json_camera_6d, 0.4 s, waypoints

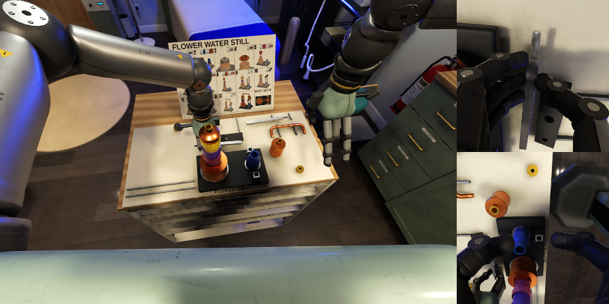R 232 -57 511, 0 54 84, 21 82 -53, 33, tips 0 -26 128, 23 102 129, 0 24 131, -23 102 129. L -83 -35 736, 0 54 84, -15 -83 53, 7, tips 0 10 145, 23 -13 147, 0 -14 147, -23 -14 147. Base. Head -1 57. Camera 1512, 0 -54 -84
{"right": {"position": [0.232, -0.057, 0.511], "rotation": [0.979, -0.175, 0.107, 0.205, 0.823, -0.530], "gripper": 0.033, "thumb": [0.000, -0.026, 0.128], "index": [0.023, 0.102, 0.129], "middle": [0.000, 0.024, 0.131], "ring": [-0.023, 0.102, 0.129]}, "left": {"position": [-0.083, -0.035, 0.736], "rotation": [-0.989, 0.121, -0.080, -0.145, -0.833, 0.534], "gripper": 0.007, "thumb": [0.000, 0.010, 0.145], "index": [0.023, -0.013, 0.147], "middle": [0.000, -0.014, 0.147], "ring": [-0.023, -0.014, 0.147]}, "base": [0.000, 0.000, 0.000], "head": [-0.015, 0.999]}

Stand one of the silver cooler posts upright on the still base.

{"right": {"position": [0.232, -0.057, 0.510], "rotation": [0.979, -0.175, 0.107, 0.205, 0.823, -0.529], "gripper": 0.033, "thumb": [0.000, -0.027, 0.128], "index": [0.023, 0.102, 0.130], "middle": [0.000, 0.024, 0.131], "ring": [-0.023, 0.102, 0.130]}, "left": {"position": [-0.083, -0.102, 0.667], "rotation": [-0.989, 0.122, -0.079, -0.145, -0.834, 0.533], "gripper": 0.000, "thumb": [0.000, -0.013, 0.132], "index": [0.023, 0.000, 0.142], "middle": [0.000, -0.001, 0.142], "ring": [-0.023, 0.000, 0.141]}, "base": [0.000, 0.000, 0.000], "head": [-0.016, 0.997]}
